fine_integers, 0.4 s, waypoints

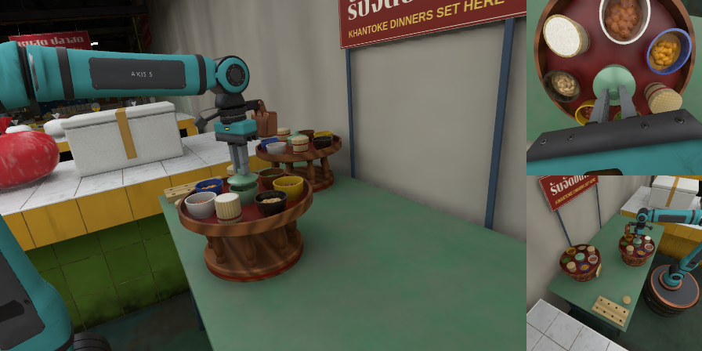R 524 38 240, 0 0 -100, -26 96 0, 19. Base. Camera 233 -664 465, 42 85 -31, 87 -48 -13
52425,3757,23994,4176,-31089,15,1893,0,0,0

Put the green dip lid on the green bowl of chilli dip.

52446,3953,22683,4049,-31180,-19,0,4,-7,0
